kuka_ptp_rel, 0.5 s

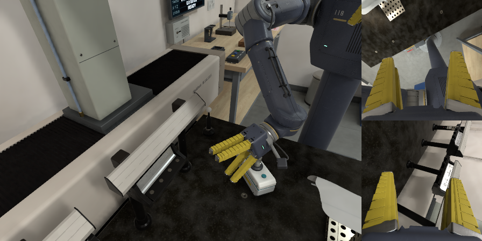R joints 99 -9 -133 76 -164 81 11, 793 76 211, 90 -13 -42, 42 -6 91, 110. L joints 111 36 -62 129 -101 138 -125, 329 157 514, 0 0 -100, 6 -100 0, 110. Camera 1079 363 698, -40 -69 -61, -84 54 -7

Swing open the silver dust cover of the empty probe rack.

R: PTP_REL {A1 -6.81, A2 -0.66, A3 -1.22, A4 -12.25, A5 0.23, A6 -8.28, A7 -0.44}
L: PTP_REL {A1 0.01, A2 -0.05, A3 -0.01, A4 -0.02, A5 0.00, A6 0.00, A7 0.03}
